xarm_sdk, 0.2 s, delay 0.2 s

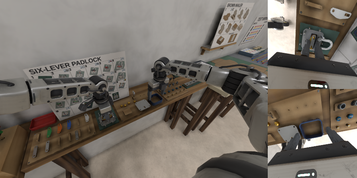R 476 -355 55, 0 0 -100, 6 -100 0, 91. L 471 -40 35, 0 0 -100, 100 6 0, 17. Base. Camera 117 -36 489, 70 -32 -64, -42 -91 0
right.set_servo_cartesian([475.6, -355.4, 54.7, 179.8, -0.2, 3.3])
right.set_gripper_position(705)
left.set_servo_cartesian([471.2, -40.2, 35.1, 179.9, -0.1, 93.2])
left.set_gripper_position(129)
base.move(0.0, 0.0, 0.0)

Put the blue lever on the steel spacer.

right.set_servo_cartesian([475.7, -355.2, 54.6, 179.8, -0.2, 3.3])
left.set_servo_cartesian([474.5, -23.5, 69.6, 179.9, -0.1, 93.2])
